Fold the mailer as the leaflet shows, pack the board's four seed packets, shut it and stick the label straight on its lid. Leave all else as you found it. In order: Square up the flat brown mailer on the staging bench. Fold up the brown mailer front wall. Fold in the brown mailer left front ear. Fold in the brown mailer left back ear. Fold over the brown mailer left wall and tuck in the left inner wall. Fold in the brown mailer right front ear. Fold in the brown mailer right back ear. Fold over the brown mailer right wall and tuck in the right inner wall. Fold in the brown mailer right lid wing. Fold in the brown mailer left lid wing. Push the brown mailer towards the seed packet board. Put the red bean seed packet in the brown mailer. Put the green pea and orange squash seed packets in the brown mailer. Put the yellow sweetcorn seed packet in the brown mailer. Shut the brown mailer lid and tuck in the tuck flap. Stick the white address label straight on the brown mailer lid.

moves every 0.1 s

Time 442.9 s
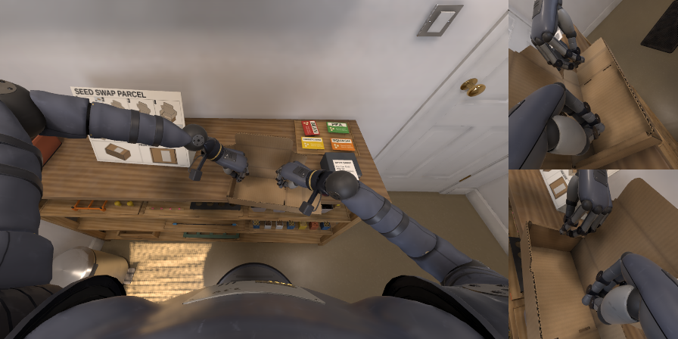C556 R529637325481597517436475572000t512551620i520545621m504555625r487557622l472558610e616610250 L490638332500600506400499506000t514451621i521450625m505449625r487449622l472447609e407545307 E500556

R509497494503515506500t503483505i501514504m500504501r500503500 L507503499501497500500
R509497494503514506500t503478504i501516503m500509500r500508500l500507500 L507503499501497500500
R508496494503514506500t504490502i500510502m500501500r500502500l500503500 L507504499501496500500
R509496495503514506500t501490501i500511501m501507500r500507500l500508500 L508504499501496500500
R509497495502514506500t500496500i500506501m501503500r500503500l500504500 L507504499500496500500
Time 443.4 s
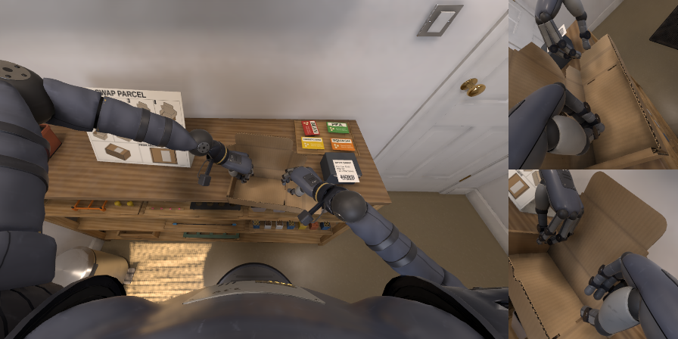C556 R534634322476593528461464585017t515531624i521562625m504563625r487564622l472565609e612615233 L494640332499600508400499499000t514451621i521450625m505449625r487449622l472447609e414540311 E500556

R509498494501515506500t500490500i500510500m500509500r500509500l501510500 L507504499500496500500
R509499494501515505500t500497500i500502500m500502500r500502500l501502500 L507504499501496500500
R509500495500515504500t500491500i500509500m500509500r500509500l500509500 L507504498501497500500
R510501495498515503500t500497500i500503500m500503500r500503500l500503500 L505505499500497500500
R510501495498515503500t500489500i500511500m500511500r500511500l500510500 L502507500500497500500
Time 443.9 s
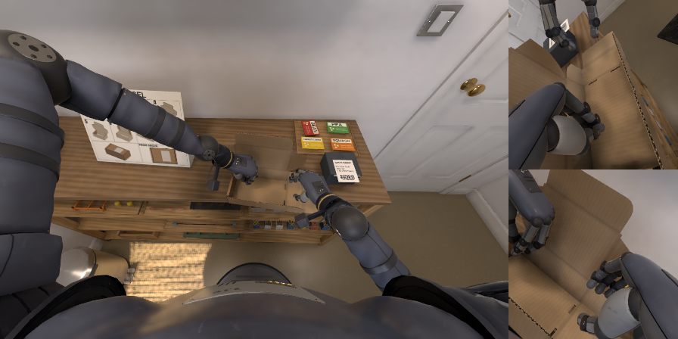C556 R539634319476591535490462592038t515521624i521573625m504574625r487574622l472576609e600620217 L498642331499600508400499492000t514451621i521450625m505449625r487449622l472447609e425534314 E500556

R509502496498515503500t500497500i500502500m500502500r500502500l500502500 L500508501
R508502496498515503500t500490500i500509500m500509500r500509500l500509500 L501507500
R509502496498515503500t500498500i500502500m500502500r500501500l500504500 L501507500500499500500e502506503
R510501496498515504500t500490500i500510500m500510500r500510499l500509499 L500508500e500508502
R509502495498515504500t501498500i500502500m500502500r500502499l500502500 L500509500500499500500
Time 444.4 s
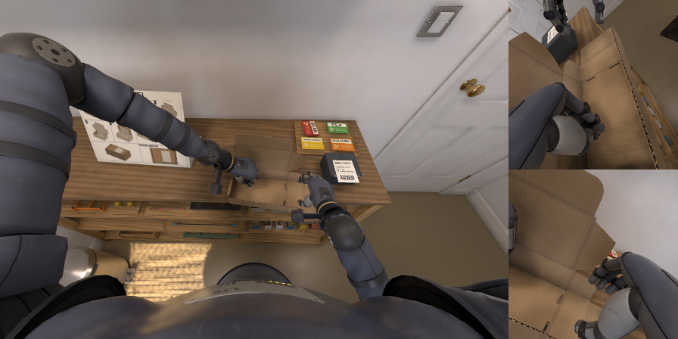C556 R545635317480590538519466592055t514512624i521582626m504582626r487582622l472586609e584624207 L498647331499600508401499490000t514451621i521450625m505449625r487449622l472447609e428535315 E500556

R508503496497515504500t501491500i500509500m500509500r500510500l500507499 L501508500500499500500e501507502
R509504497495514504500t500497500i500502500m500502500r500502500l500502500e479503496 L501507500500499500500
R509505497495514505500t500490500i500510500m500510500r500510500l501506498e492504503 L501508500501498500500
R510506497495514505500t500495500i500505500m500503500r500503500l500502499e498504506 L501509500
R510506498494513506500t500490500i500510500m500510500r500510500l500508496e499503507 L501507500500499500500
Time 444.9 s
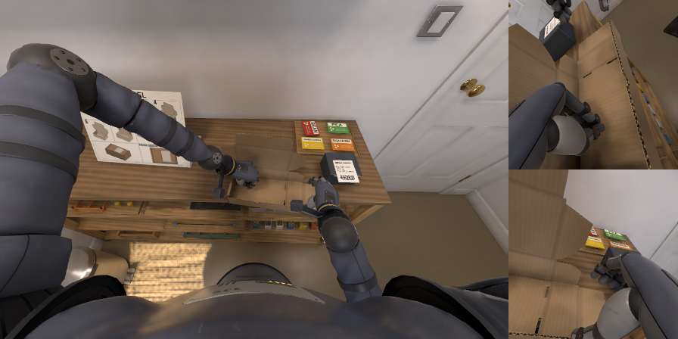C556 R550637315482592536546476585077t515501625i521593626m504593626r487593622l473593608e575626205 L499651331498600509401500487000t514451621i521450625m505449625r487449622l472447609e430539316 E500556

R509507497494513506500t500495500i500505500m500504500r500504500l499505498e501502508 L500507499e499509501
R505513498495510504500t500490499i500510499m500512500r501509500l500507497e506501506 L500508499500499500500
R502520499496506502500t500492498i500508498m500509499r501508500l499509495e511499503 L500508500
R502525499497504502500r500507500 L501508500500499500500
R501526499498503502500r500504500e500499496 L502507500500498500500
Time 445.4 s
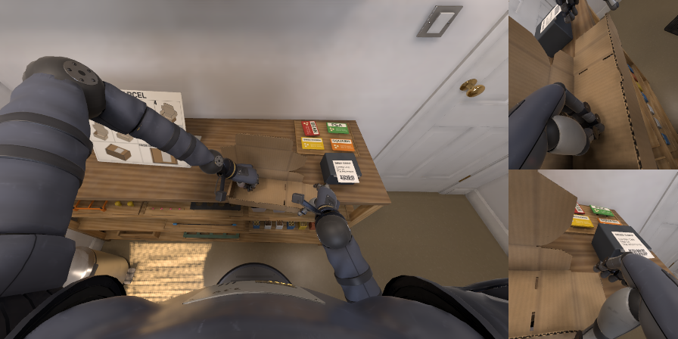C556 R553646314480593531561487578096t515488623i521606624m504605625r488605622l472601604e578626207 L499656331498600509401499485000t514451621i521450625m505449625r487449622l472447609e430543316 E500556

R500517499499502501500m500501500
R500506500 L499502499
L499500500
L500500500
hold
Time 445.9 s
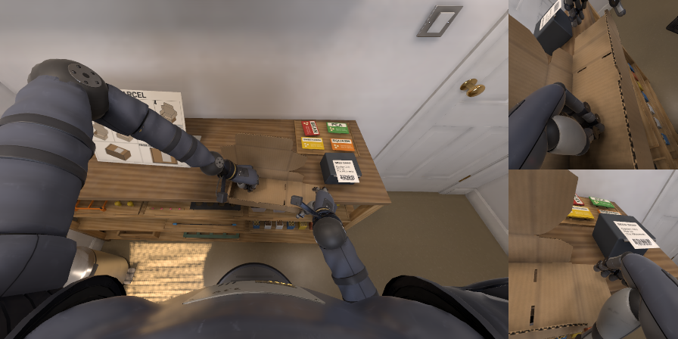C556 R553650314480593531563488577096t515488623i521606624m504606625r488607622l473601604e577626206 L499657331498600508401499484000t514451621i521450625m505449625r487449622l472447609e431544317 E500556

hold
hold
R500499499 L500499499
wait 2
R500500500
hold
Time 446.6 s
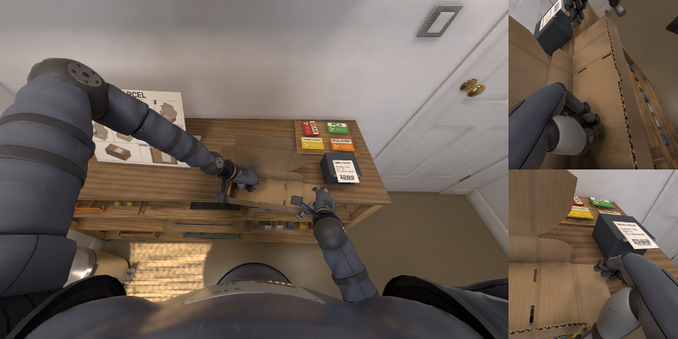C556 R553650313480593531562488577096t515488623i521606624m504606625r488607622l472601604e577626206 L499657331498600508401499484000t514451621i521450625m505449625r487449622l472447609e431543317 E500556

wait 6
L500500499
hold
L500501500
L500505501
L500509501
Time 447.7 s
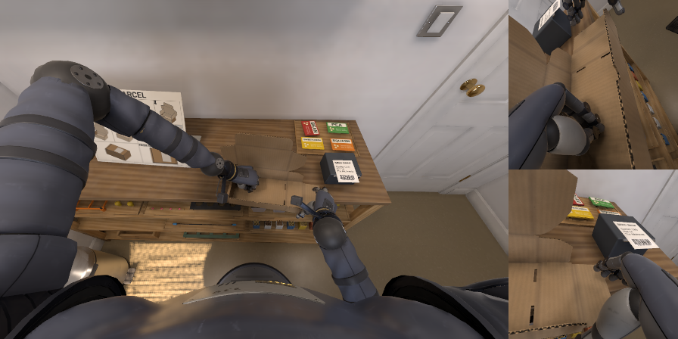C556 R553650313480593531562488577096t515488623i521606624m504606625r488607622l472601604e577626206 L499658331498600508401500484000t513452621i521451625m505449625r487449622l472447609e431544317 E500556

L500510500
L499511500
L498509500
Li498519490
hold
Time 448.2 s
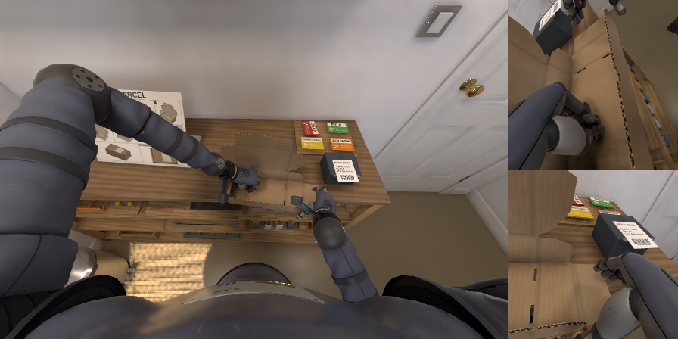C556 R553650314480593531562488577096t515488623i521606624m504606625r488607622l472602604e577626206 L500658332499600509401500484000t513452621i521452624m505448625r487449622l472447609e431546317 E500556

L497508500
hold
L498508500
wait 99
R500501502
R500500505
R501500507
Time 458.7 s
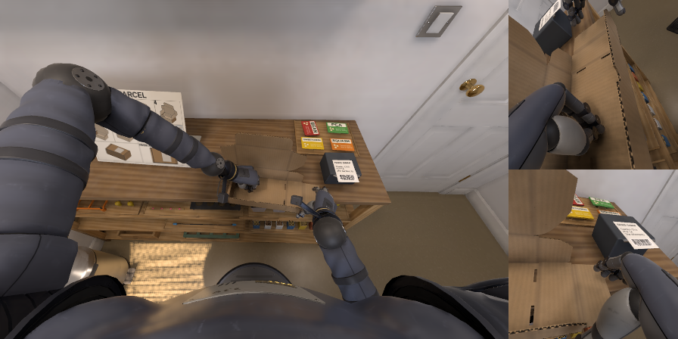C556 R553650314480593531562488577096t515488623i521606624m504606625r488607622l472603603e577626207 L500658332499600509401500484000t513452621i521452624m505448625r487449622l472447609e431545317 E500556

R501500507
R501500507
R500500507
R500500507
R501500507
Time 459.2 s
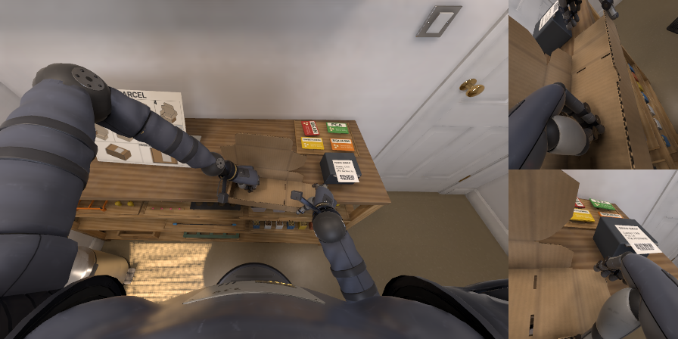C556 R553650317480593531562488577096t515488623i521606624m504606625r488607622l472603603e577627210 L500658332499600509401500484000t513452621i521452624m505448625r487449622l472447609e431545317 E500556

R501501507500501500500
R500501507
R500500507e501502507
R500500507500501500500
R500501508e502501508
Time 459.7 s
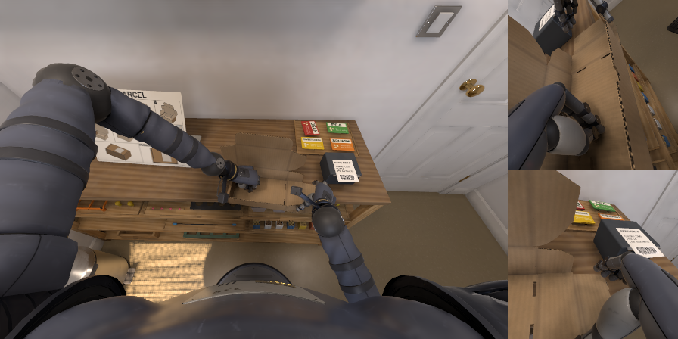C556 R553650321480593531563488576096t514486622i521606624m504606625r488607622l472603603e576628214 L500658332499600509401500484000t513452621i521452624m505448625r487449622l472447609e431545317 E500556

R500500508500501500500t502502501
R500500508e503502509
R499501507500502500500t502503501
R499501507t502504501e500502508
R498500507
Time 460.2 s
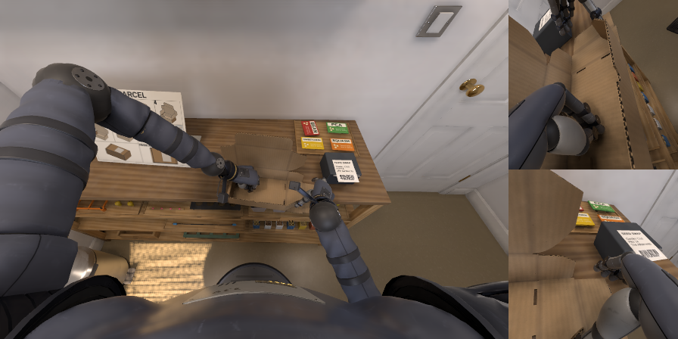C556 R553650324481593532565488575096t515487622i521606624m504606625r488607622l472603603e577629218 L500658332499600509401500484000t513451621i521452624m505448625r487449622l472447609e431545317 E500556

R499500507500501500500t502504500e501501508
R498500507500502500500
R498501506t502503500e499501508
R497501506499501500500t502502501
R496500506e500501508
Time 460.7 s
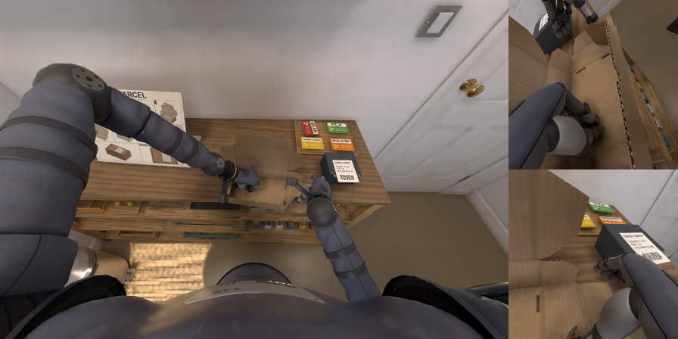C556 R552649327482593532567488574096t515490622i521606624m504606625r488607622l472603603e577630222 L500658332499600509401500484000t513451621i521452624m505448625r487449622l472447609e431545317 E500556

R495500506500501500500
R496501505e500501507
R497501506
R497501506
R496501506499499501500
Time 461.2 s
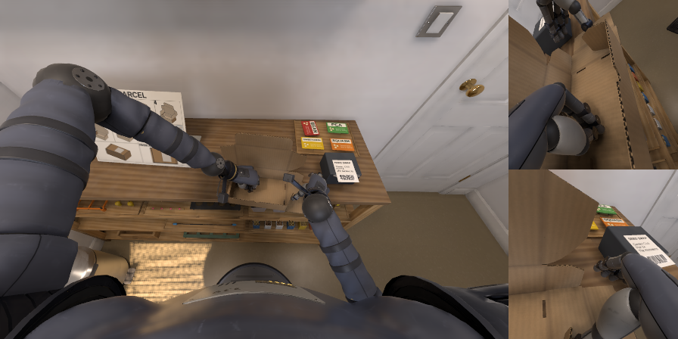C556 R550649329482593532567488573096t516491623i521606624m504606625r488607622l472603603e577631226 L500658332499600509401500484000t513451621i521452624m505448625r487449622l472447609e431545317 E500556

R496501506
R496501506499499500500
R496501506499498501500
R496501506499497501500
R496502505500497501500
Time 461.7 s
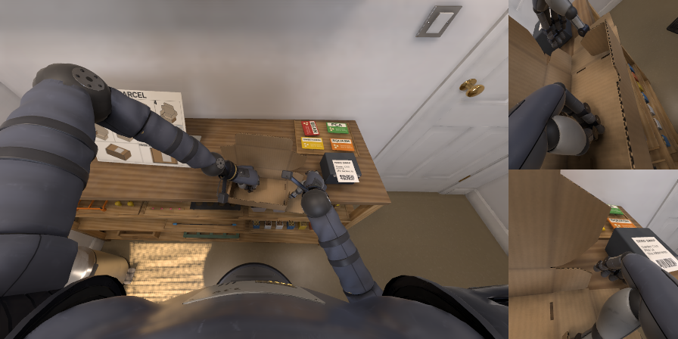C556 R548650331480593530564490576096t516492623i521606624m504606625r488607622l472603603e577631229 L500658332499600509401500484000t513451621i521452624m505448625r487449622l472447609e431545317 E500556

R496502505500497501500
R496502505499497501500
R496501506499496502500t501500500
R496502506499496502500
R496502505499496501500
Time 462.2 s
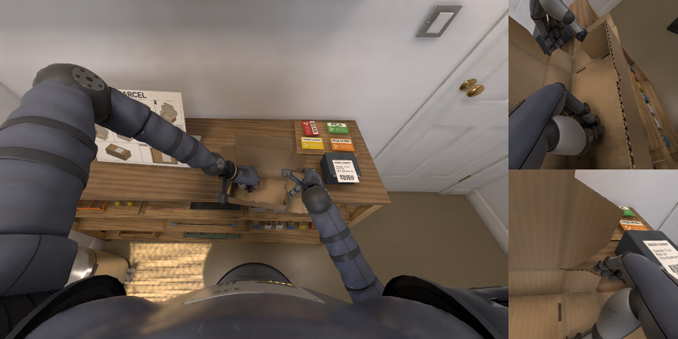C556 R546650334475593527559492580096t516492623i521606624m504606625r488607622l472603603e578631231 L500658332499600509401500484000t513451621i521452624m505448625r487449622l472447609e431545317 E500556

R495502503499495501500
R495502503499495501500
R497502503499497500500
R498501502
hold
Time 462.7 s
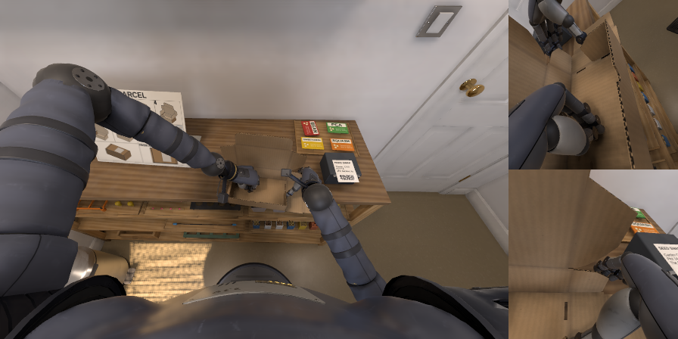C556 R544651334473593524554494584096t516492623i521606624m504606625r488607622l472603603e580630233 L500658332499600509401500484000t513451621i521452624m505448625r487449622l472447609e431545317 E500556

hold
Rt500500499
hold
hold
R499502502t502500501
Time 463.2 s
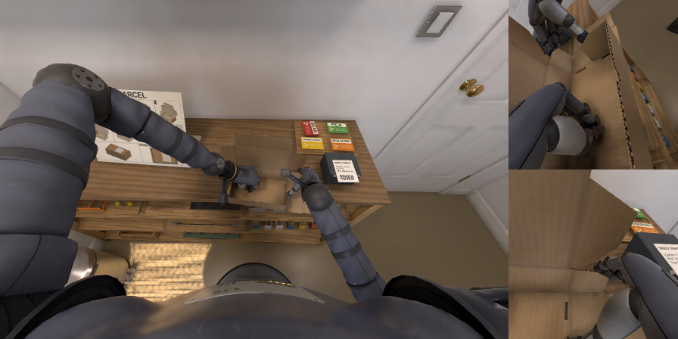C556 R544651334473593524554494584096t515492623i521606624m504606625r488607622l472603603e580630233 L500658332499600509401500484000t513451621i521452624m505448625r487449622l472447609e431545317 E500556

Rt501500501
hold
hold
Rt501500500
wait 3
Rt501499499
hold
Rt501500500
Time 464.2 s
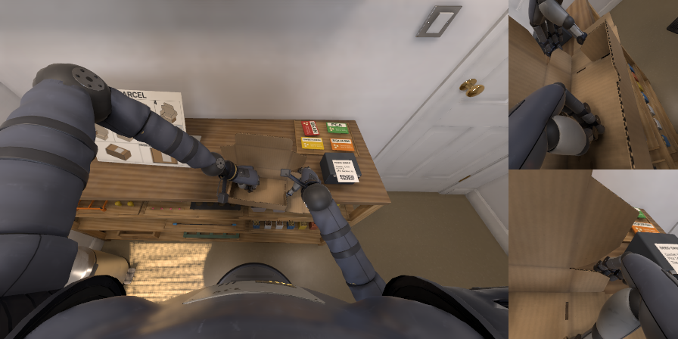C556 R544651335473593524554494584096t516493623i521606624m504606625r488607622l472603603e579631233 L500658332499600509401500484000t513451621i521452624m505448625r487449622l472447609e431545317 E500556

Rt501499500
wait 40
Rt500500499
hold
hold
hold
hold
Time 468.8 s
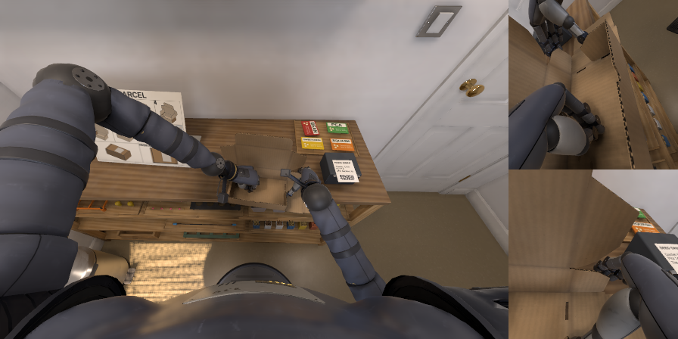C556 R544651335473593524554494584096t515493622i521606624m504606625r488607622l472603603e579631233 L500658332499600509401500484000t513451621i521452624m505448625r487449622l472447609e431545317 E500556

hold
hold
hold
hold
Rt502499500
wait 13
Rt500502502i500498501m500495500r500497500l500499501
R499501501499500500500t500503501i500496501m500496500r500496500
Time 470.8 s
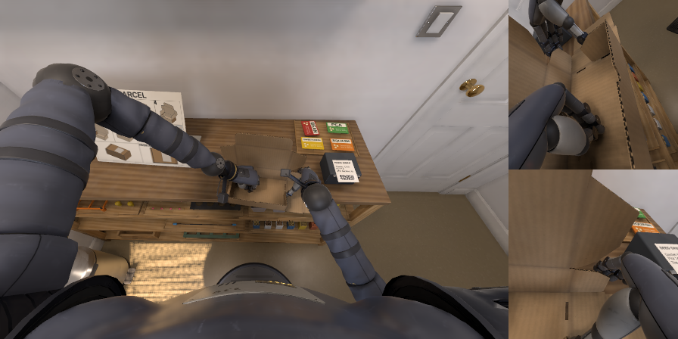C556 R544651335473593524554494584096t516493623i521606624m504604625r488605622l472602603e579631233 L500658332499600509401500484000t513451621i521452624m505448625r487449622l472447609e431545317 E500556

R498501499t500504502i500495501m500499500r500499500
R498501497499500499500t500503502i500496501m500499500r500495500l500497502
R498502496498500499500t500503501i500498500r500499500l500501500
R498502496t500503500i500497500m500494500r500496500l500497501
R497502496498499499500i500499500m500494500r500495500l500496502
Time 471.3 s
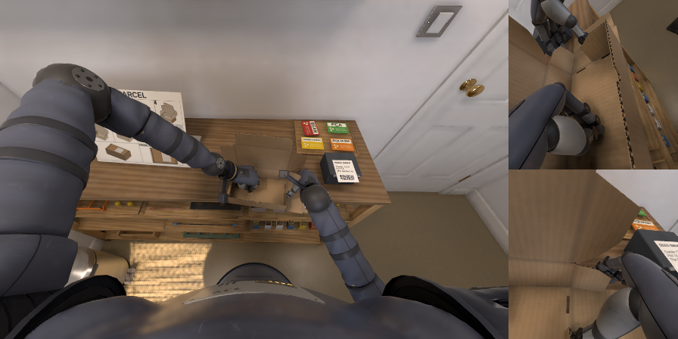C556 R543651332474594522554495584085t515500625i521600625m504599625r488601622l472599605e579631232 L500658332499600509401500484000t513451621i521452624m505448625r487449622l472447609e431545317 E500556

R497502496t500502499m500494500r500490500l500494503
R497502497t500503499m500494500r500496500
R496502496498499500500t500504500r500501500l501492503
R496501496t500505500m500499500l500495502
R496501497499499500500t500506500
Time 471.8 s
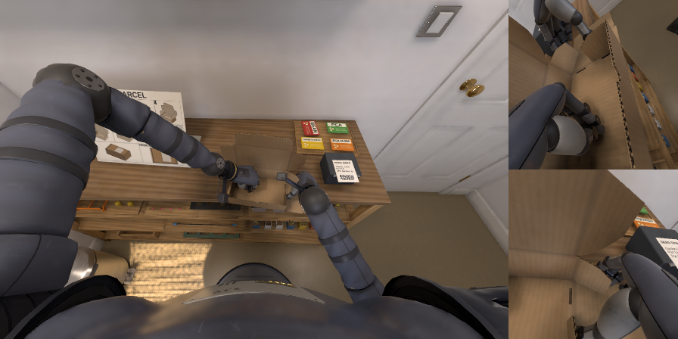C556 R541652330474595519552497585076t514506624i521601625m504594625r488597622l472591609e578631231 L500658332499600508401500484000t513451621i521452624m505448625r487449622l472447609e431545317 E500556

R496501496499499500500l500494501
R496501497499497499500t501504500r500501500l500495500
R497501499499495499500t501500500i500497501m500499500l500501500
R497501500499495500500t502516499i500488502m500494500r500499500l500507498
R497501500499494500500t503531494i499479503m500490500r500497500
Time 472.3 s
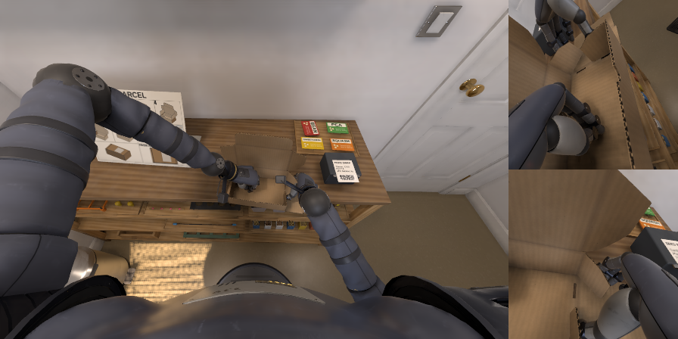C556 R540652328474595516546498589060t515518624i521596626m504591625r488597622l472590609e580630231 L500658332499600509401500484000t513451621i521452624m505448625r487449622l472447609e430545317 E500556

R496501500499494500500t504539489i499475502m500488500r500495500
R496500500499494500500t503527491r500495500
R496500500499494499500t502519492i500479496m500486498r500495500l499497500
R497500500499494499500i501483495m500487498r500495500l499492500e510497506
R496500501499494500500t501514495i501480494m500483497r500496500l499487500
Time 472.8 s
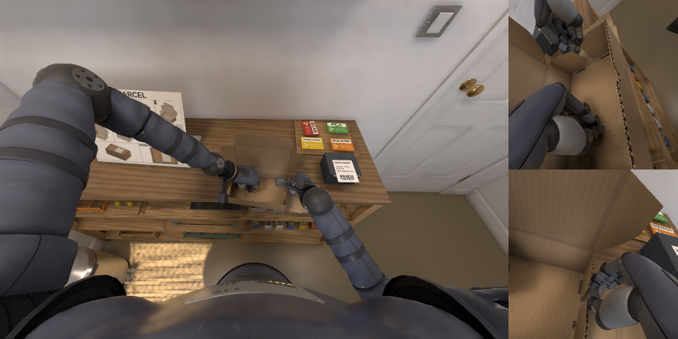C556 R538652327473596512536499593000t518556613i520565624m504571623r488589622l473582611e584629233 L500658332499600509401500484000t513451621i521452624m505448625r487449622l472447609e431546317 E500556

R495500502499495500500t499491505i500494498m500493500r500497500l500493499
R494501502499495499500t498485507i500499499m500499500r500498500l500498499
R494501502499495498500t498479508i500502501m500505502r500495500
R494501503500495498500t498480507i501505502r500488500l500496500
R494500503500495499500t499475506i501511503m500508502r500490500l500501500
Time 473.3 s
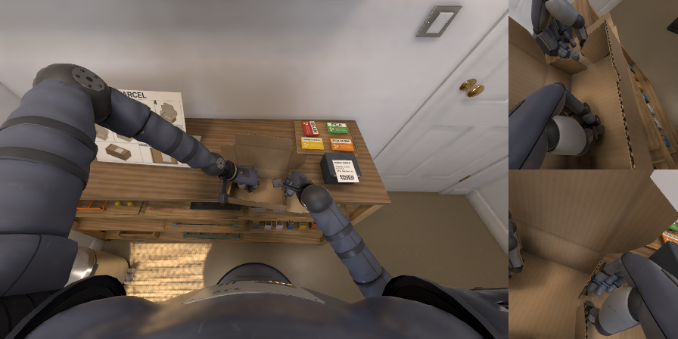C556 R535652328474596508527499596018t515535622i521566624m504570624r488579622l472575609e586629236 L500658332499600509401500484000t513451621i521452624m505448625r487449622l472447609e431546317 E500556

R494500502499495499500t499479503i501511501
R494500502499496499500t500484502i500508501m500503501r500496500l500501500
R493500503500497498500t501487500i500509500m500503500r500501500l500503500
R493500503500499497500t501489500i500508500m500503500r500503500l500503500
R494500502500500497500t501490500i500508500m500504500r500504500l500504500
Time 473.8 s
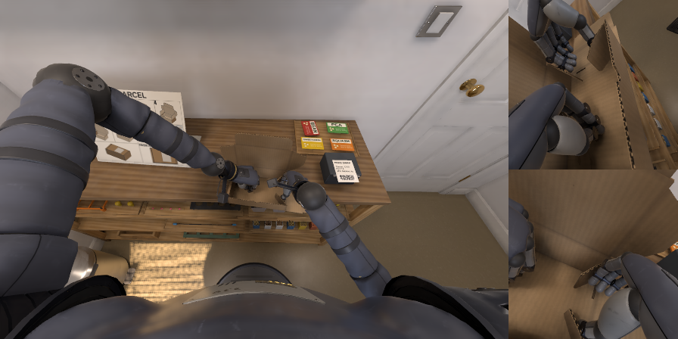C556 R532652328477597506522499598052t514512624i521580625m504577625r488578622l472580609e585629239 L500658332499600509401500484000t513451621i521452624m505448625r487449622l472447609e431545317 E500556

R495500502500500497500t501492499i500507500m500505500r500505500l500504500
R494500502500500497500
R494500502500500497500i501504500
Rt501509500i501496499m500498499
R499500501t502526498i500487499m500494499
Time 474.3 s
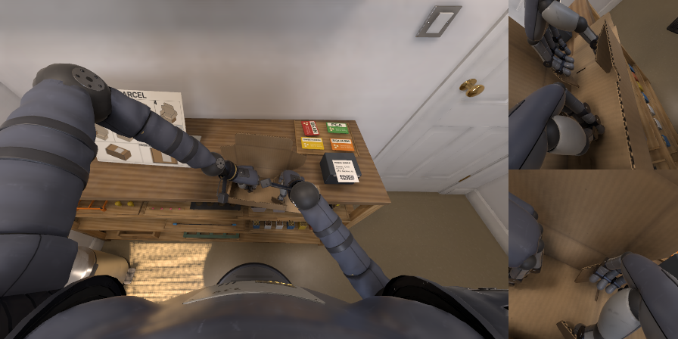C556 R530651328482598506521498598054t515511624i521582625m504580625r488582622l472583610e582630241 L500658332499600509401500484000t513451621i521452624m505448625r487449622l472447609e431545317 E500556

Rt503540492i500479497m500490498
Rt503534490i499482497
Rt501511497i500494499m500498500
Rt499489505i500505502m500504501
Rt498479507i500511502m500506501
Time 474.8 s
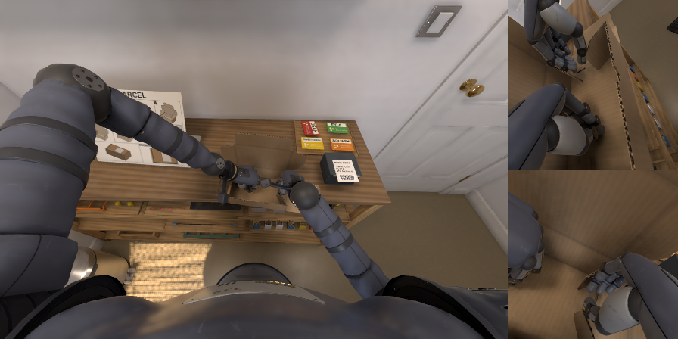C556 R530651328482598507521498598017t516538620i520567624m504574624r488582622l472583610e582630241 L500658332499600509401500484000t513451621i521452624m505448625r487449622l472447609e431546317 E500556

Rt499480505i500510502m500505501
Rt500485503i500508501m500504501
Rt500489502i501506501
Rt500493501
Rt500495500m500501500
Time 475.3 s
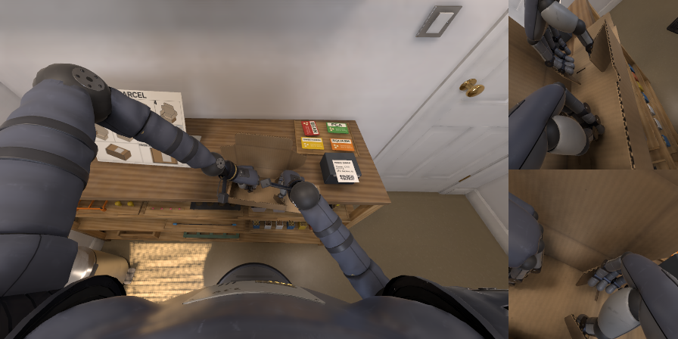C556 R530651328482598506521498598044t515519624i521577625m504579625r488582622l472583610e582630241 L500658332499600509401500484000t513451621i521452624m505448625r487449622l472447609e431546317 E500556

Rt500496500i500502500
Ri500503500m500501500
Rt500497500
hold
hold
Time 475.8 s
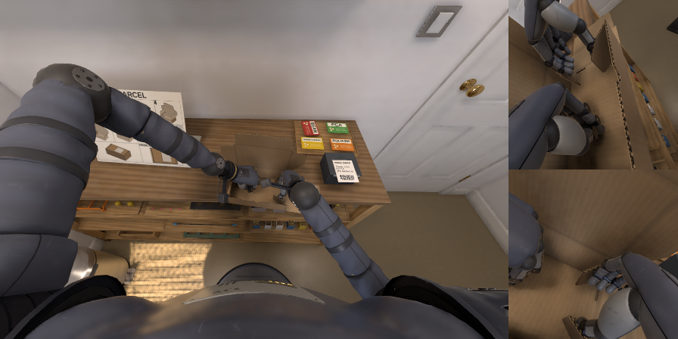C556 R530651328482598506521498598048t515516624i521579625m504580625r488582622l472583610e582630241 L500658332499600509401500484000t513451621i521452624m505448625r487449622l472447609e431546317 E500556

Rt500498500
hold
R499503501t500498500i500502500m500501500
R499505501500500499500t500496500i500503500m500502500r500501500l500502500
R498507501t500496500i500504500m500503500r500502500
R498507501499501499500t500495500i500504500m500503500l500503500
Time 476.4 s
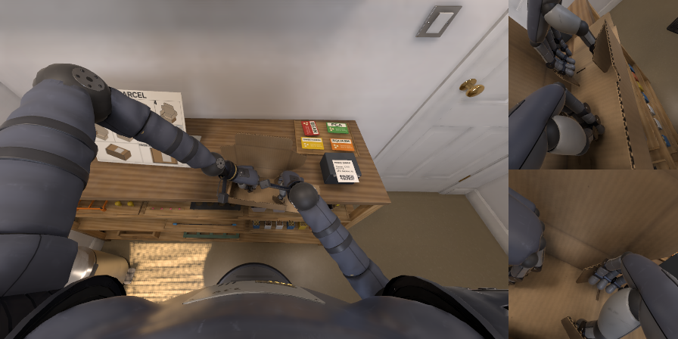C556 R530653328482598507521497598053t514513624i521581625m504582625r488582622l472585610e581630241 L500658332499600509401500484000t513451621i521452624m505448625r487449622l472447609e431546317 E500556

R498505501499501498500t501492500i500507500m500505500r500505500l500505500
R498502502m500503500r500503500l500503500
R497501502500500499500t501488499i500511499m500507500r500507500l501503499
R497501502501501499500t501492499i500508499m500503500r500504500l500502499
R497501502501501498500t501487499i500513499m500508500r500508500l500507497
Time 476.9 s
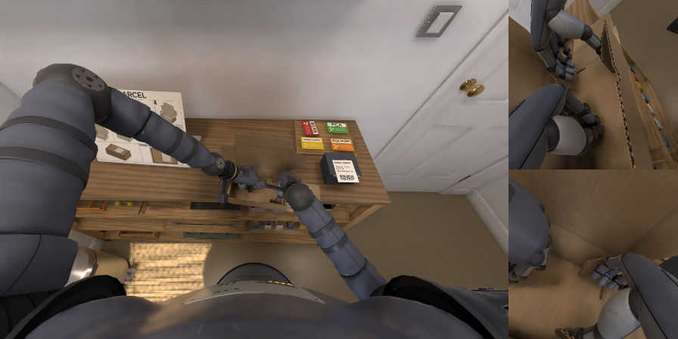C556 R529654329485599507523497597073t515502624i521591625m504589625r488590622l473588609e580630241 L500658332499600509401500484000t513451621i521452624m505448625r487449622l472447609e431546317 E500556

Ri500509499m500505500r500505499l499507498
R498501501500501499500t501487499i501512499m500509500r500509499l500507497
R498501501500501499500i501509499l499507497
Rr500504500
hold
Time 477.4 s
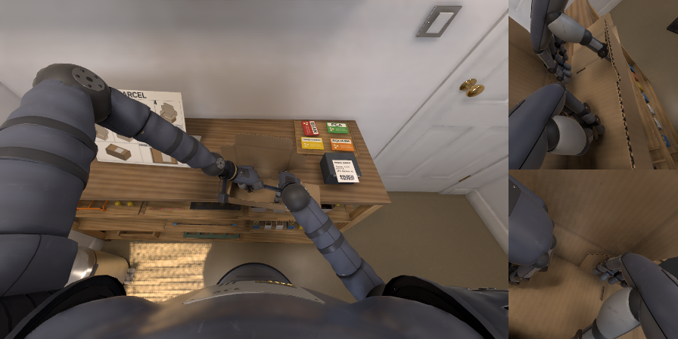C556 R528654329487599508524496597092t515493624i521601625m504598625r488600621l472598606e578631242 L500658332499600509401500484000t513451621i521452624m505448625r487449622l472447609e431546317 E500556

Rt501503501i500499500m500499500
Rt501514502i500493501m500497500
Rt501524503i500487502m500494500
Rt501524501i500488502m500495500
Rt500511500i500493501m501499500
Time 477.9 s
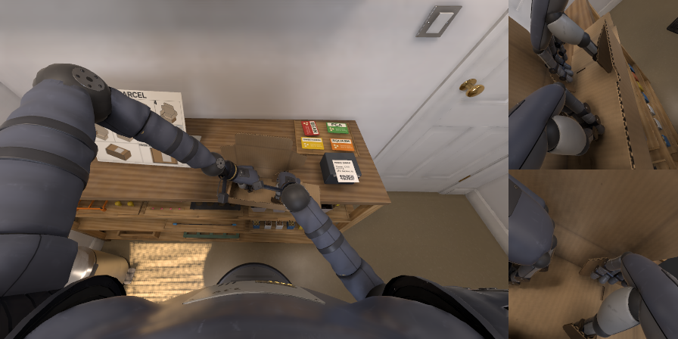C556 R528654329487599508524496597062t516514627i521590627m503592625r488600621l472599605e578631242 L500658332499600509401500484000t513451621i521452624m505448625r487449622l472447609e431546317 E500556

Rt500497499i500501499m501502500
Rt500488499i500505499m501504500
Rt500487499i500506499m500504500
Rt500488499i500505499m500504500
Rt500491499i500504499m500504500
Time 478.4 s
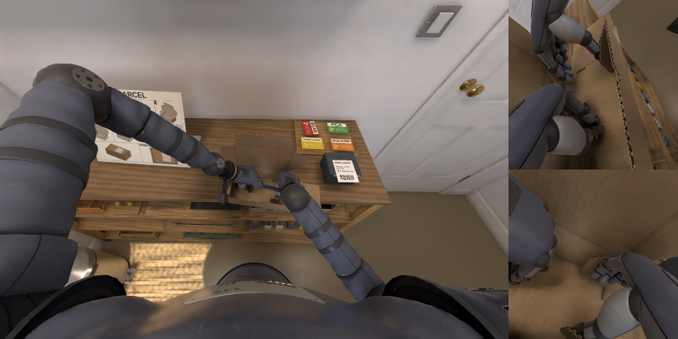C556 R528654329487599507524496597073t515506626i521594626m504594626r488600621l472599605e578631241 L500658332499600509401500484000t513451621i521452624m505448625r487449622l472447609e431546317 E500556

Rt500493499
Rt500494500i500503500
Rt500495500m500503500
hold
Rt500499499
